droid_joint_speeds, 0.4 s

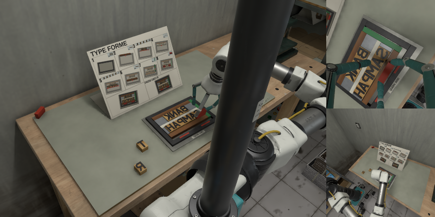R joints 97 102 -84 120 -92 84 22, 388 -458 97, 27 -2 -96, -96 7 -27, 53, tips 0 -32 200, 29 16 200, -29 16 199. Torso joints 324. Base. Camera -118 246 854, 53 -52 -67, -66 -75 5

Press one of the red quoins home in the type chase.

[-0.07, 0.08, -0.08, 0.00, -0.04, -0.15, -0.05, 0.78, 0.000, 0.000, 0.000, 0.000, 0.000, 0.000, 0.000, 0.000, 0.000, 0.000, 0.000, 0.000, 0.000]
